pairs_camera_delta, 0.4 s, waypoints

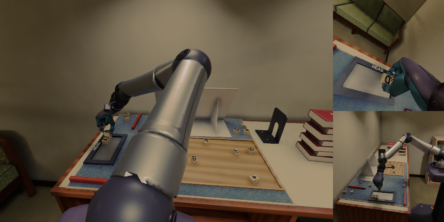R -283 96 801, 1 90 44, -97 -10 23, 15, tips 15 26 124, 15 65 125, 7 45 63, -10 42 56, -22 42 51. Base. Camera 544, -1 -90 -44

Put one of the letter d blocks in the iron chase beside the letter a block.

position x=-30 y=+36 z=+18 rotation rx=+0.3 ry=-9.4 rz=-4.2 grip=-15 thumb thumb_x=+2 thumb_y=+13 thumb_z=-3 index index_x=+2 index_y=-12 index_z=-3 middle middle_x=+0 middle_y=+0 middle_z=-1 ring ring_x=-1 ring_y=+1 ring_z=+0 little little_x=+0 little_y=+0 little_z=+0 | base forward=+0 left=+0 turn_left=+0.0
